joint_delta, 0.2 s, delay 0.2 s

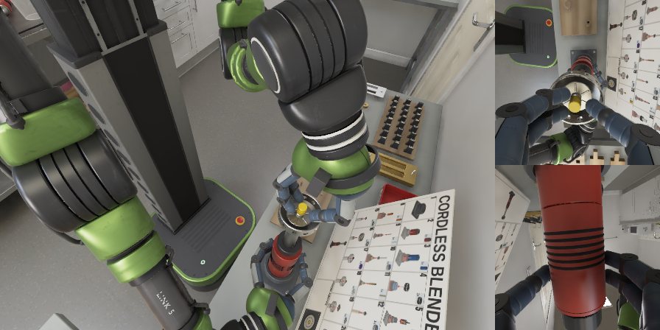R joints 13 21 28 -89 80 -45, 478 -81 899, -31 94 -13, -95 -32 0, 53, tips 0 -35 145, 12 35 147, -12 35 146. L joints -41 18 107 -23 -96 -147, 479 -75 1104, -9 0 -100, 100 2 -9, 17, tips 0 18 145, 12 -16 146, -12 -17 146. Torso joints 772. Base. Camera 521 -265 1434, -38 47 -79, 78 63 0

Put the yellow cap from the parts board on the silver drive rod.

R500500500500500500485t500518496i500486497m500484496 L487499538473489493501t500500500i500500500 B500500500
